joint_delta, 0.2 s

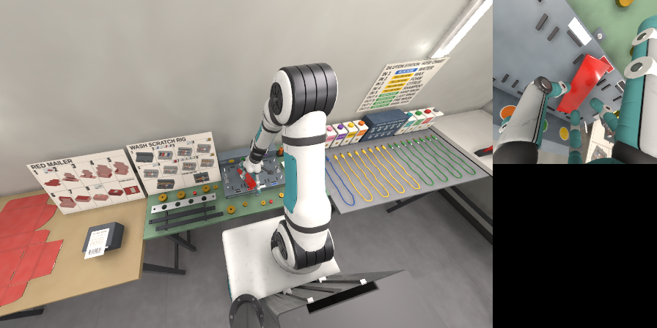R joints 1 28 128 25 20 -105, 482 29 90, 9 14 -99, 15 98 15, 48, tips 0 -25 146, 114 -37 128, 21 28 147, -20 29 144, -110 -36 131. Torso joints 756. Base. Head -14 54. Camera 12 169 872, 56 -14 -81, -25 -97 0

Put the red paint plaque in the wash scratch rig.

R476501490378519595514t500486494i498501501m502503494r498502495l497499498 B500500500
